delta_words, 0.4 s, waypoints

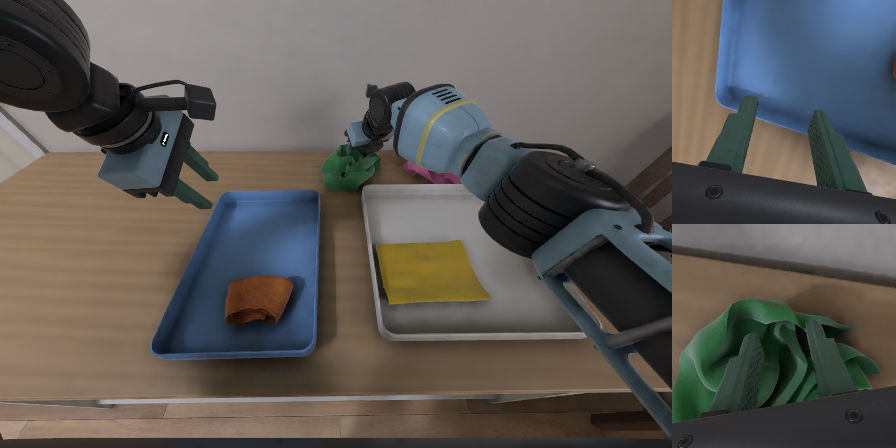R 59 341 584, -25 79 56, 91 0 41, 34. L -206 229 276, 10 94 34, 1 34 -94, 40. Base. Head 0 49. Camera 1149, 0 75 66, 100 0 0

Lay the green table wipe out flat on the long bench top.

R left 2 down 15 away 5 tipaway 0 L right 0 B500500500 E500500
